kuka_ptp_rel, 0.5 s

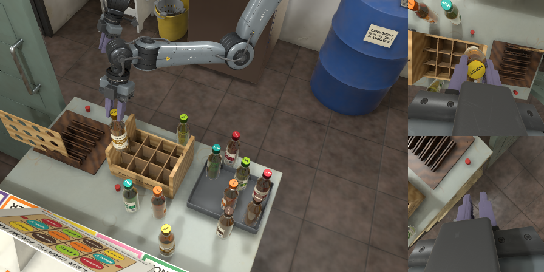R joints -11 28 -13 115 -36 -73 73, 407 -252 1125, 39 -8 -92, -21 -98 0, 15. L joints 27 3 -31 80 3 -90 50, 598 104 1193, 31 14 -94, 42 -91 0, 29. Torso joints 789. Base. Camera 968 822 2134, -45 -40 -80, -73 68 6

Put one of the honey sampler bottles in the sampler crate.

L: PTP_REL {A1 0.18, A2 -1.41, A3 -2.23, A4 -12.29, A5 1.15, A6 10.69, A7 1.09}
L: GRIP(18.1)
